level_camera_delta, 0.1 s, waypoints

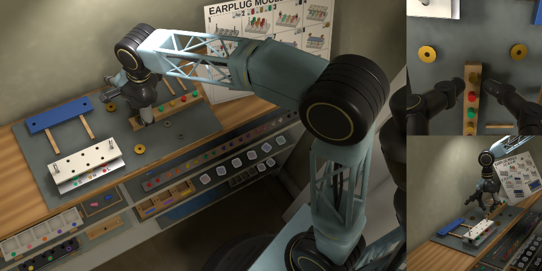R -58 1026 656, -3 100 4, -52 -5 85, 24, tips 0 -25 176, 30 124 157, 0 23 178, -30 122 160. Camera 1108, 11 86 50, 99 -12 0

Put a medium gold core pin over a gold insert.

R500507500500500500501t500499500i500500500m500501500r500503498
